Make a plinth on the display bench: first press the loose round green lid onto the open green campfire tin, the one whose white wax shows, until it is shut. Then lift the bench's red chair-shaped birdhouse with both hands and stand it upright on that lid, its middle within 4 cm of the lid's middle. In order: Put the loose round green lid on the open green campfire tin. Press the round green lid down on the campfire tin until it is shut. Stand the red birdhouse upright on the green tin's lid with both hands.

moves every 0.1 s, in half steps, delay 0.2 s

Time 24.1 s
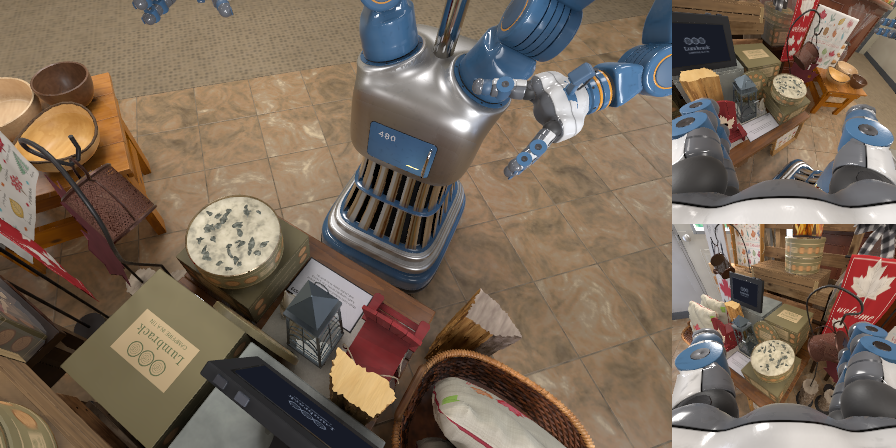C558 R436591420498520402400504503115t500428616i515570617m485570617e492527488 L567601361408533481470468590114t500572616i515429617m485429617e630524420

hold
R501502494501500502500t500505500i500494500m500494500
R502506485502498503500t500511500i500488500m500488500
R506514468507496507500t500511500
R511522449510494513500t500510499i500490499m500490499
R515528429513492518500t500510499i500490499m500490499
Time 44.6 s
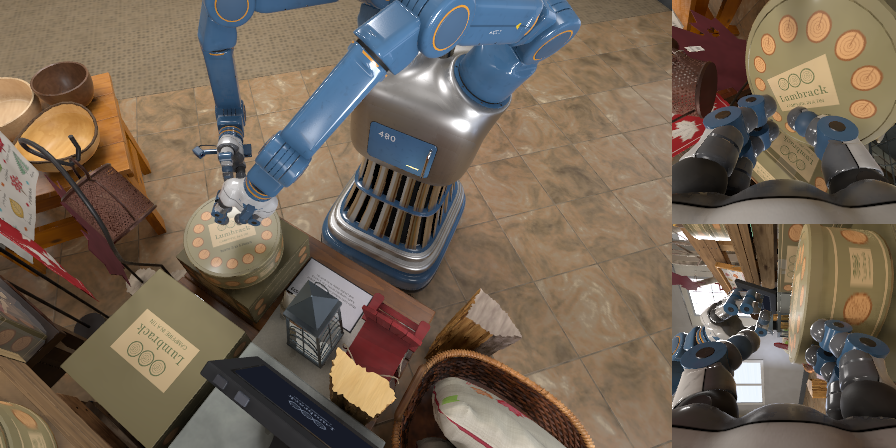C558 R443673389514504401500600504046t500465616i515534618m485534617e450595442 L452662357445584504583555494006t500513616i515485619m485485619e537574389

R500500507 L496510500t500498498i500505498m500505498
R498500513 L493524500t500493495i500509496m500509496
R497498521 L488540500t500487491i500513493m500513493
R497498525 L485546502t500484487i500516490m500516490
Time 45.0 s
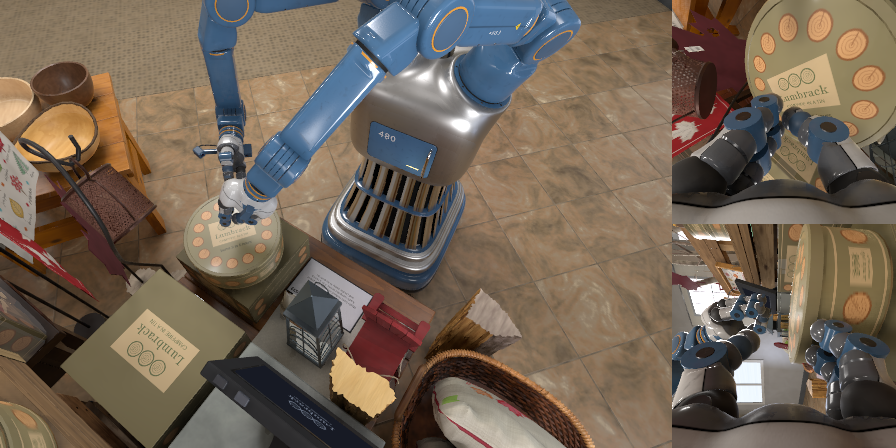C558 R443673389514504401500600504046t500465616i515533617m485534617e449595443 L452663357445584504584555494000t500509615i515492619m485492619e536577389

R496496528i500501500 L487542501t500498500i500502499m500502499
R497492525 L491532501t500502503i499498501m501498501
R498484523 L498524501t500503503
R497480518e500482504 L500518500t500504503i498497502m502497502
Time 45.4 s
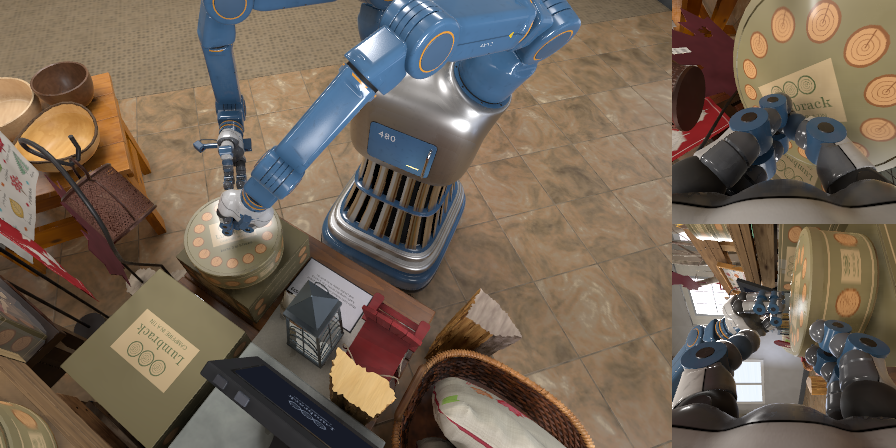C558 R442673395514504401499600504046t500465616i515533617m485534617e448594446 L449673357446584504584555494000t500504613i517498617m483498617e534586389

R498478515e503478501 L500516500
R500480512 L500520500t500504502
R500486507 L500522500
R498492504 L498520501t500488490i498516489m502516489
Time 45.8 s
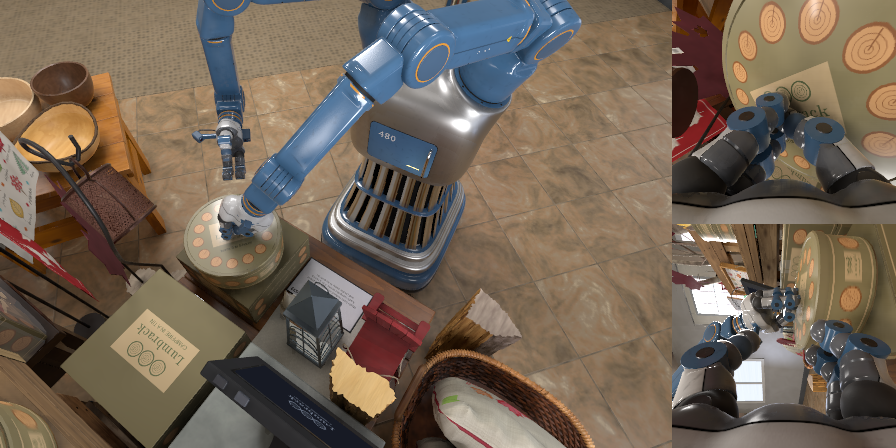C558 R442668399514504401499600504046t500465616i515534617m485534617e448590447 L449676357445583504583555494000t500503613i517495618m483495618e534588388

L498520501
Lt500489494i498514491m502514491
L503518501501500497500t500492496i498509494m502509494
Lt500495498i498506496m502506496
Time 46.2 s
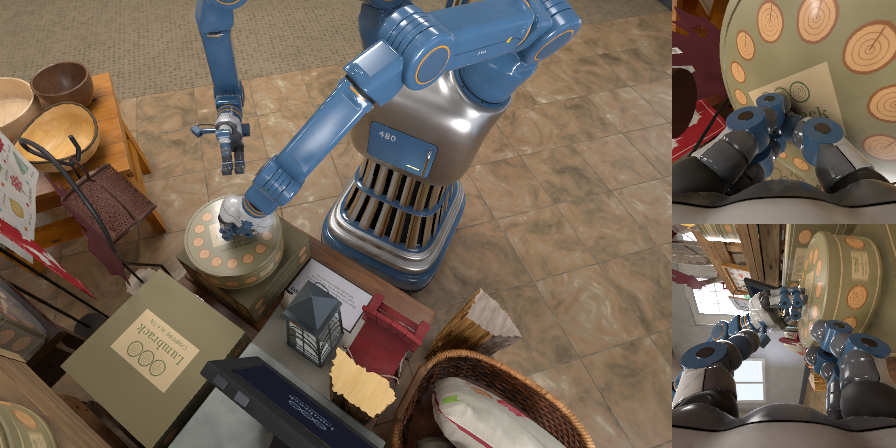C558 R442667400514503401499600503046t500465616i515534617m485534617e448589447 L448676357444583504583556494000t500501611i517498617m483498617e534588388

Lt500498499i498504497m502504497
Lt500501501i497501499m502502499
Lm502502499
R497502499
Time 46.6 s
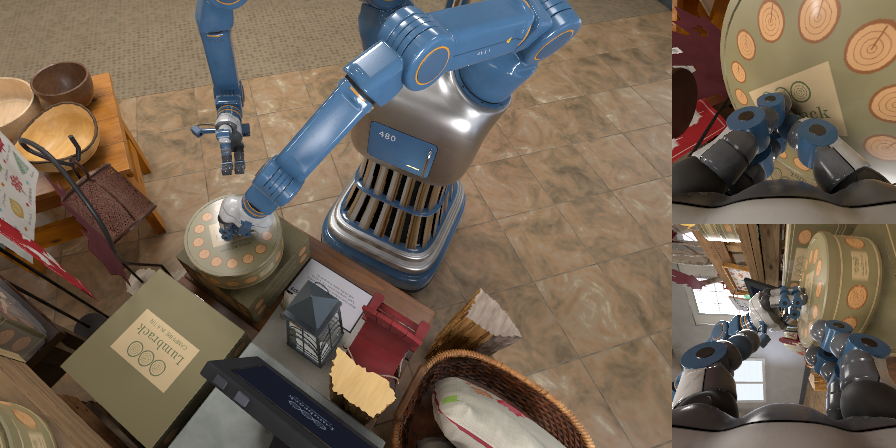C558 R442667400514503401499600503046t500465616i515534617m485534617e448589447 L448676357445583504583556494000t500500612i518497617m483497617e534588388

hold
hold
hold
R506492494500496504500t500505500i500496500m500495500 L504510500t500503502i498501500m502502499
R515484486501492509500 L508500497501498497500t500512504i498492503m502493502
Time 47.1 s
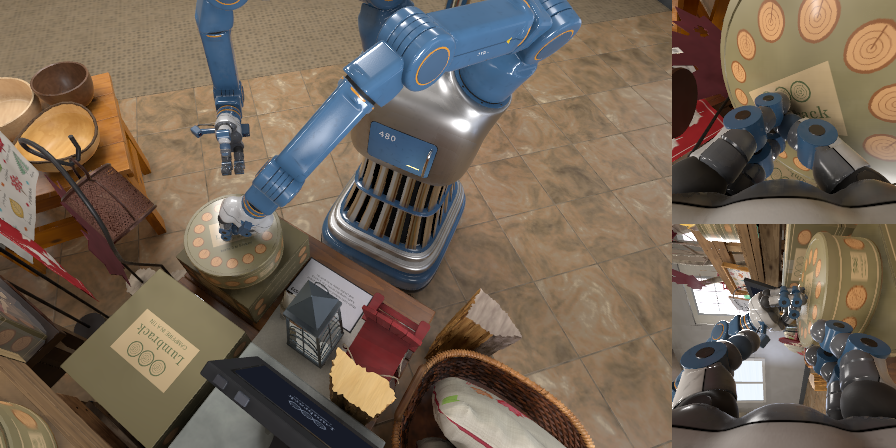C558 R442667400514503401499600503046t500465616i515534617m485534617e448590447 L448676357445583504583556494000t500500613i518496617m482495618e534588388

R529470475501486516500t500505500m500495500 L515478493503496498500t500524504i498484501m502485501
R540456466500480523500i500496500m500496500 L519454488503494498500t500526504i498479499m502479499
R546446460501478528500t500505498m500497499 L523430484504492500500t500521502i498482499m502484499
R549444458501476528500t500501500i500499500m500498500 L527418483507492500500t500514499m501485499
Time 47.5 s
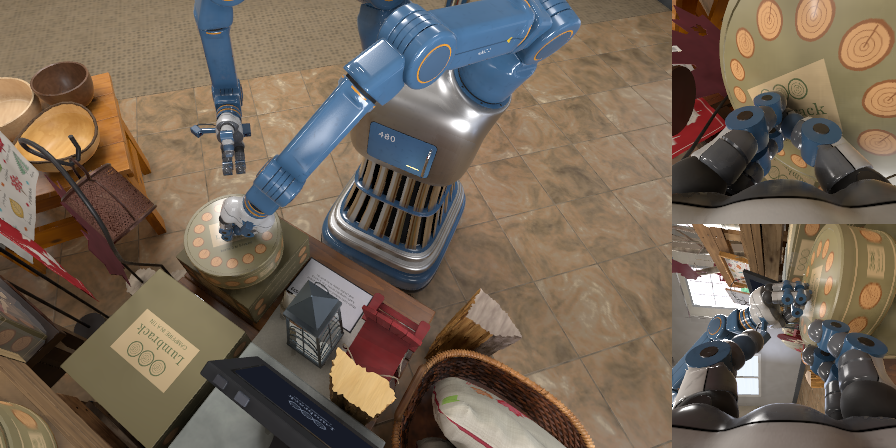C558 R446662396521505402490599503038t500470616i515530617m485529617e451582444 L450673356445584504584555497000t500511616i517490620m483490619e535583387

R551446457501474528500t500503499i500499499m500498499e539434471 L532414480509492499500i499490499
R553448456502474529500t500505499i500496499m500495499e543436471 L535414476509490499500t500504499
R550452455502476529500t500499500i500499500m500500501e545440477 L540418473511488498500t500502500
R549456453502476529500t500498501m500501501 L548424471512488500500i500498500
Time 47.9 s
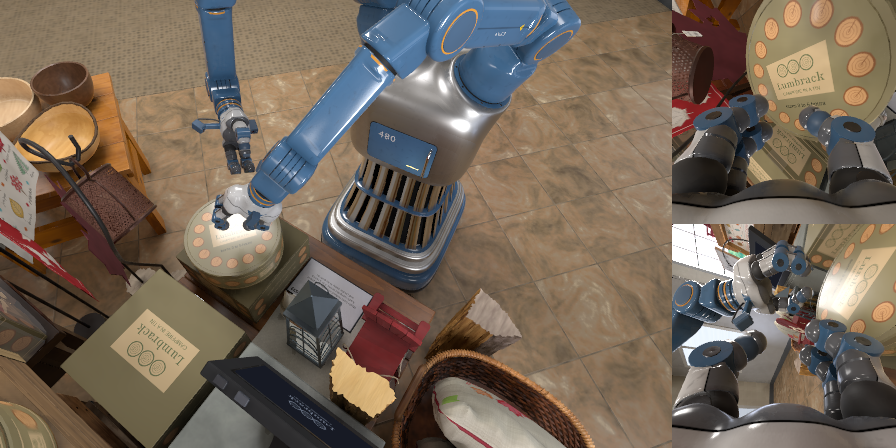C558 R457651386537512408469595500033t500472615i515528617m485527617e460568438 L457656352445583505584555505030t500528616i515475618m485475617e542568387

R549464451502474529500i500501501 L558434464513486499500
R548468449501474528500 L566444459514482500500e541456491
R547474447501476528500m500501500 L571460456516482499500e544464487
R546478446502476529500 L576470455516482499500
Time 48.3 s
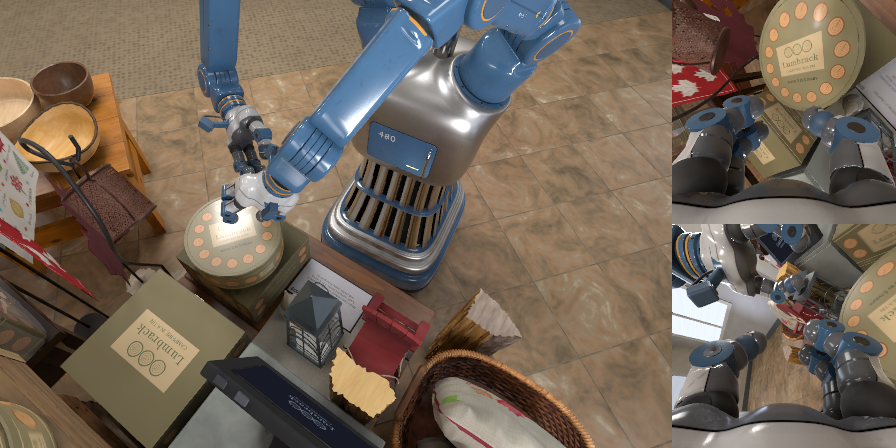C558 R468642376550523416449586493033t500472616i515528617m485527618e469557434 L468640345445583507582553519034t500529616i515473617m485473617e551557385

R546484441500474531500 L581484452516480499500
R546488441502474529500 L584494453518480498500
R546490441502476529500 L581500452518482498500
R545492439501476528500e546490467 L581504452516482499500
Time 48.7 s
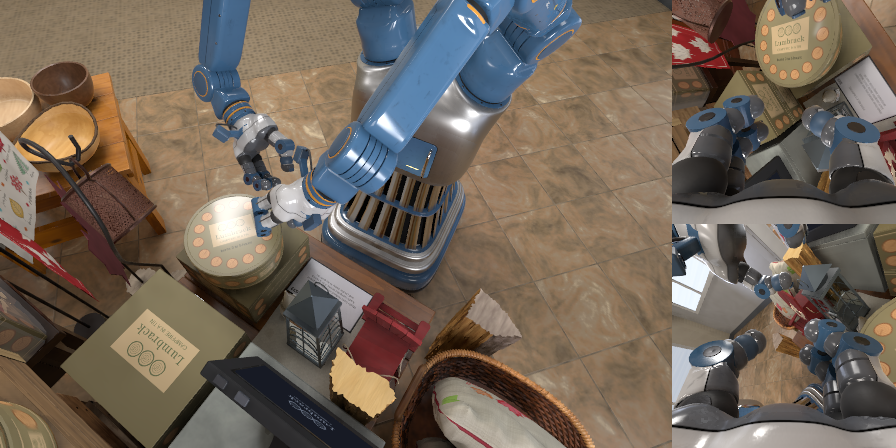C558 R478638363559535427434573482034t500471616i515528617m485528618e478552429 L485635335443582509578550537034t500529616i515472617m485472617e562552380

R545492439501476528500e548494463 L583504451516480499500
R545492439502476529500 L584506453516480499500
R546492441500476531500 L582504454517480501500
R548492440500476531500 L582504454517480501500e532512476
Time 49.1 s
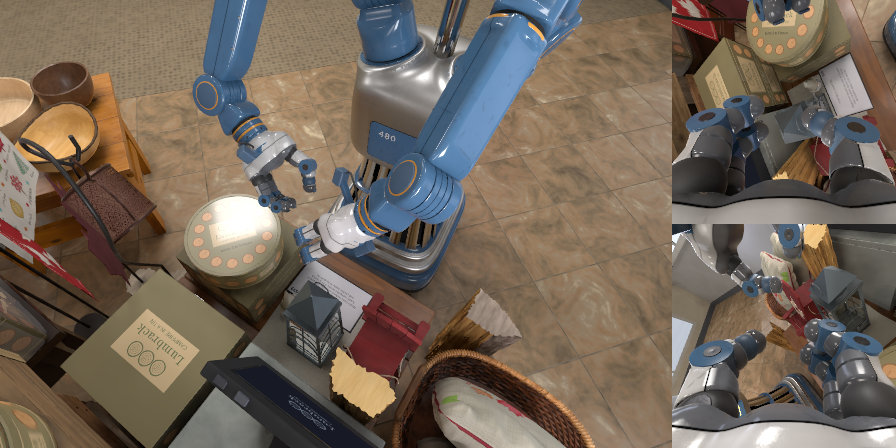C558 R488636350562549439424557469034t500471616i515528617m485528618e488551422 L503636324442581511572544554034t500529616i515472617m485472617e571552374

R546492438502476529500 L583504451516482499500
R545492439501476528500 L581504452518482498500
R546492441501476528500 L583504451518480498500
R546494441502476529500 L582506454516480499500
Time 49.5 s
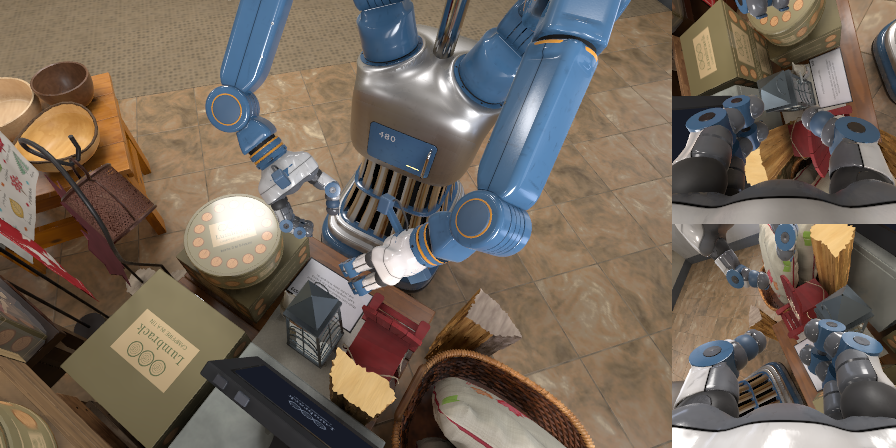C558 R498634337560563451420540455034t500471616i515528617m485528618e498552414 L521637314440579512563536569034t500529616i515472617m485472617e579555368

R546498441500476531500 L581508452516480499500
R544504442500476531500 L577514453517480501500
R541520444501476528500 L560530456517480501500
R538536448501476528500 L539546460516480499500
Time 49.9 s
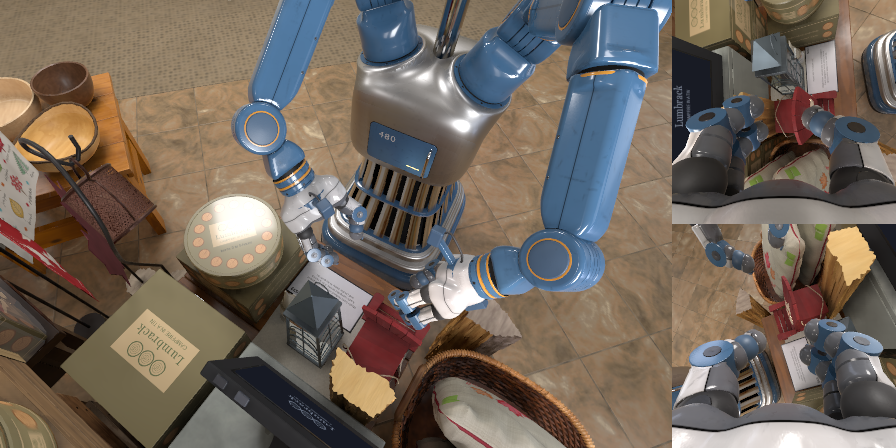C558 R508634324552576461423523440034t500471616i515528617m485528618e509558406 L539638303439578513551526582034t500529616i515472617m485472617e587561362

R526556458501480525500e536568459 L513558468516482499500
R518566468501484521500e526568465 L498560478514486500500
R514570477501486516500e516566473 L491558482510488501500
R508568483498488513500 L491554485507488500500
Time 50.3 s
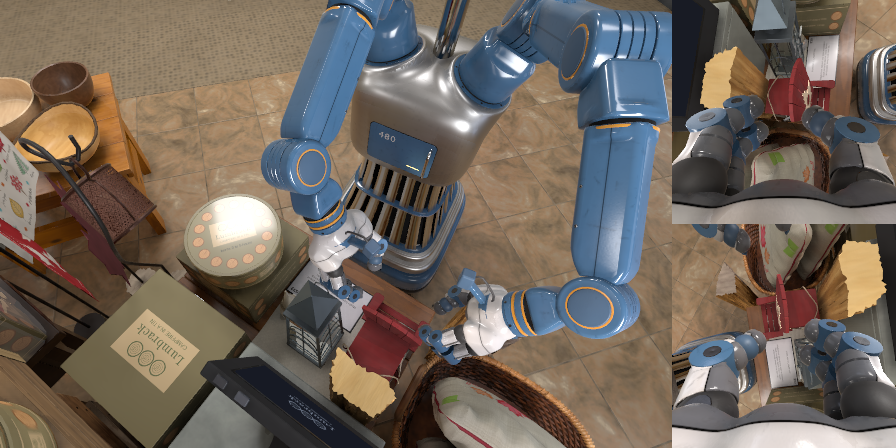C558 R515643313542586471431509428034t500471616i515528617m485528618e517573398 L546649295437576515539515591034t500529616i515472617m485472617e588574356

R506552487499492510500 L494538490506490499500
R505530492499494506500 L496522493504494500500
R503512498 L498510497
hold
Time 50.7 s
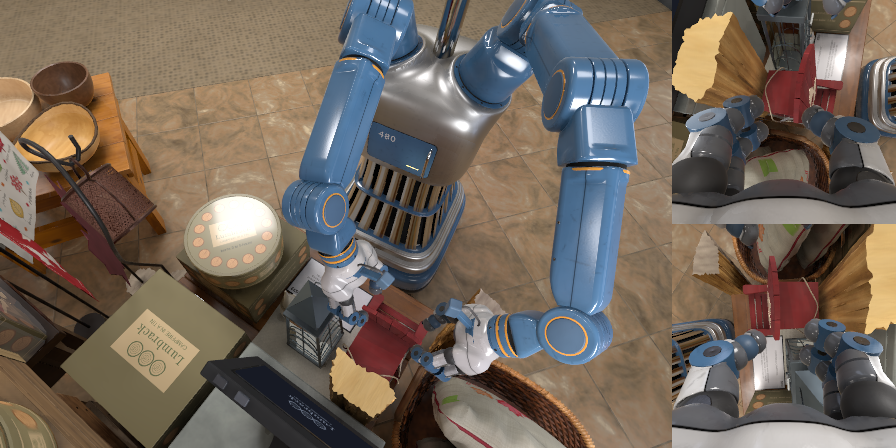C558 R517656309536589474437503423034t500471616i515528617m485528618e518583394 L544659292436575514532509594034t500529616i515472617m485472617e587583353

R500500500
hold
hold
hold
R501496502501500502500
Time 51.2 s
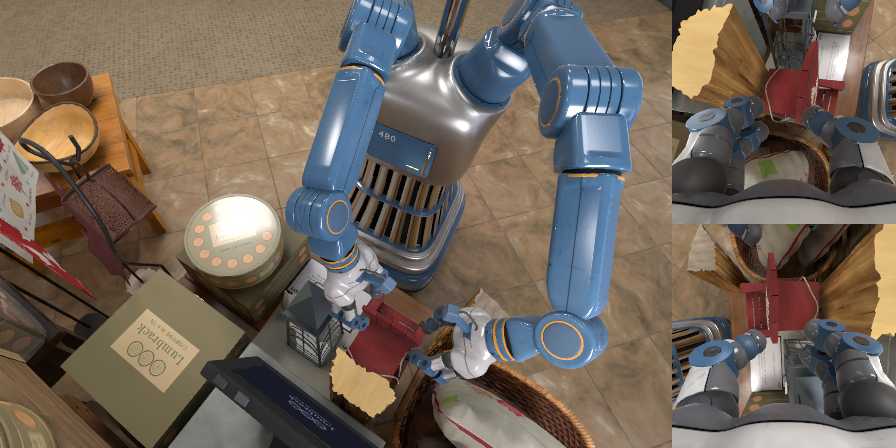C558 R517657309536589474437503422034t500471616i515528617m485528618e518584394 L544660292435575514531509595034t500529616i515472617m485472617e587584353

hold
hold
hold
R503510501 L497508507
R507520500 L495522510
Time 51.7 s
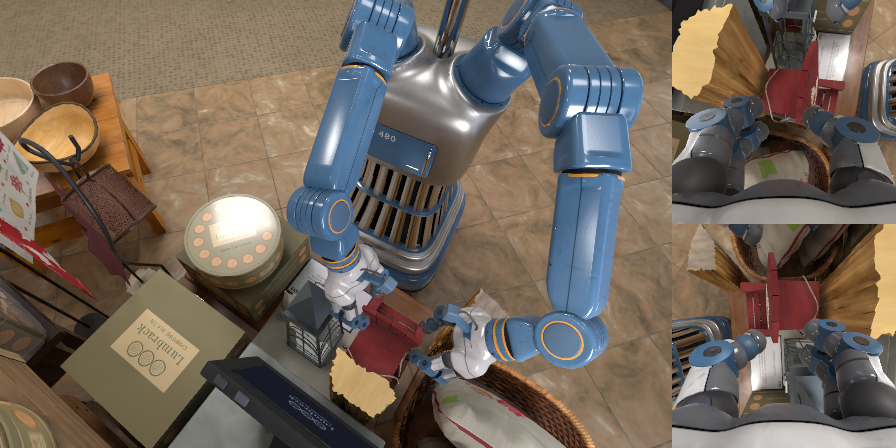C558 R517657309536590474437503422034t500471616i515528617m485528618e518584394 L544660292435575514531509594034t500529616i515472617m485472617e587584353

R513536499 L491536515
R520546497 L489546521e486514500
R521552499 L489552523
R519548500 L488550522
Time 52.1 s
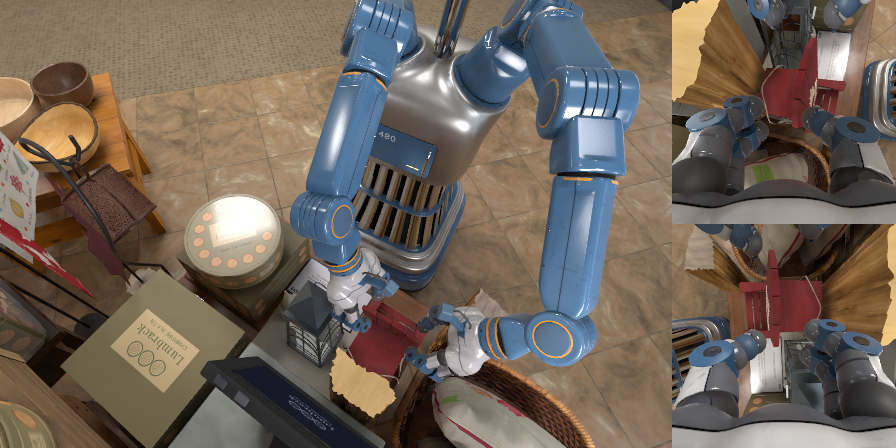C558 R519663309536590474437503422034t500471616i515528617m485528618e519588393 L542666295435575514531509595034t500529616i515472617m485472617e586586353

R516538499 L492540517
R512526500 L494528513
R506512501 L497514507
R503502501
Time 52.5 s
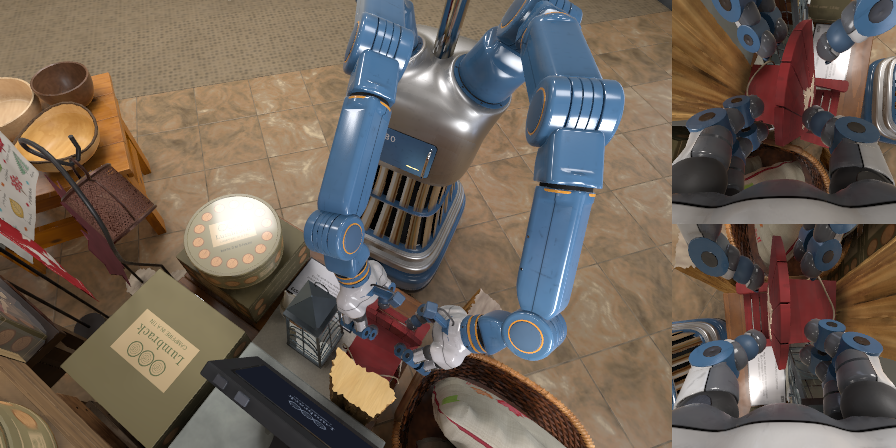C558 R523672309536590474437503422034t500471616i515528617m485528618e520594392 L540676299435575514531509595034t500529616i515472617m485472617e584589353

hold
hold
R500500500
hold
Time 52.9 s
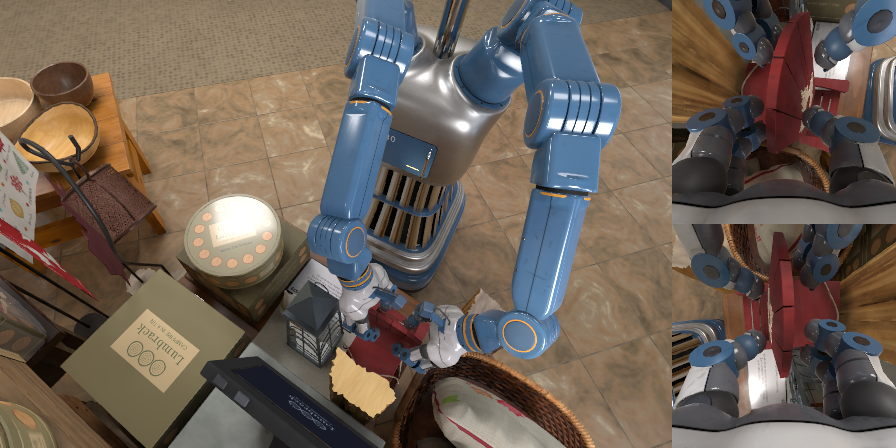C558 R524673309536590474437503422034t500471616i515528617m485528618e520594392 L540677299435575514531509595034t500529616i515472617m485472617e584589353

hold
hold
L500496500
hold
hold
